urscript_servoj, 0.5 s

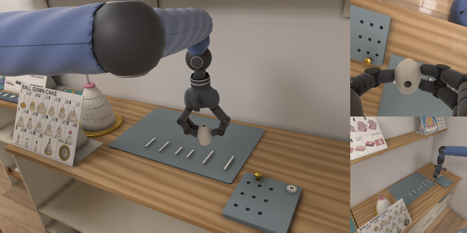R joints 103 78 -114 98 -78 0 7, 630 -688 219, 1 -1 -100, -21 98 -1, 40, tips 0 -34 159, 15 28 160, -15 28 160. Torso joints 906. Base. Camera -150 -1113 788, 72 49 -49, 52 -85 -10
servoj([1.7896, 1.3680, -1.9824, 1.7130, -1.3623, -0.0053, 0.1220])
rq_move(188)
set_thumb([0.000, -0.034, 0.159])
set_index([0.015, 0.028, 0.160])
set_middle([-0.015, 0.028, 0.160])
set_torso([0.906])
set_base([0.000, 0.000, 0.0000])

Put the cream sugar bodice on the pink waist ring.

servoj([1.8689, 1.2453, -2.0198, 1.8554, -1.3747, 0.0321, 0.1326])
rq_move(213)
set_thumb([0.000, -0.031, 0.157])
set_index([0.015, 0.025, 0.159])
set_middle([-0.015, 0.025, 0.159])
set_base([0.000, 0.000, 0.0002])
